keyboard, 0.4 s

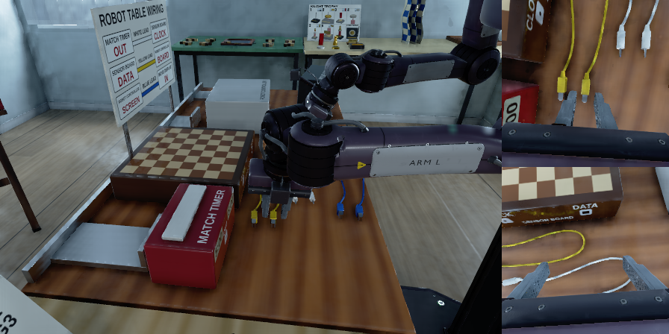R 106 361 767, -49 87 7, 14 0 99, 110. L 46 398 513, -5 96 26, 100 7 -5, 26. Base. Camera 1216, 0 50 87, 100 1 0

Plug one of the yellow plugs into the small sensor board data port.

L> f10 s1
